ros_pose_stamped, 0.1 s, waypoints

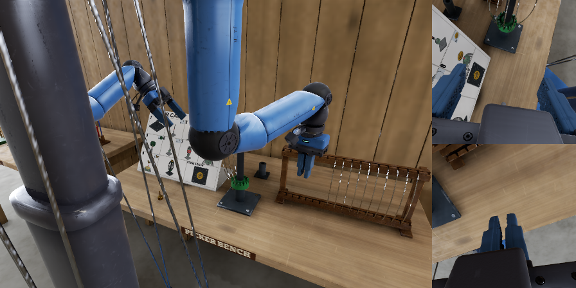R 330 -367 948, 1 1 -100, -29 -96 -1, 10. L 353 83 1057, 6 -67 -74, -100 -9 0, 94. Base. Camera -331 -381 1309, 84 38 -40, 40 -92 -3
right_pose: {position: {x: 0.3298, y: -0.3669, z: 0.9476}, orientation: {x: -0.989, y: 0.145, z: -0.002, w: 0.004}}
right_gripper: {position: 0.0095}
left_pose: {position: {x: 0.3533, y: 0.0833, z: 1.0567}, orientation: {x: 0.689, y: -0.629, z: 0.265, w: 0.242}}
left_gripper: {position: 0.0940}
base: {forward: 0.0000, left: 0.0000, turn_left: 0.000}

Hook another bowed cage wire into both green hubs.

right_pose: {position: {x: 0.3490, y: -0.4249, z: 0.9248}, orientation: {x: -0.998, y: 0.060, z: 0.000, w: -0.001}}
right_gripper: {position: 0.0098}
left_pose: {position: {x: 0.3538, y: 0.0824, z: 1.0565}, orientation: {x: 0.691, y: -0.628, z: 0.265, w: 0.242}}
base: {forward: 0.0000, left: 0.0003, turn_left: 0.000}
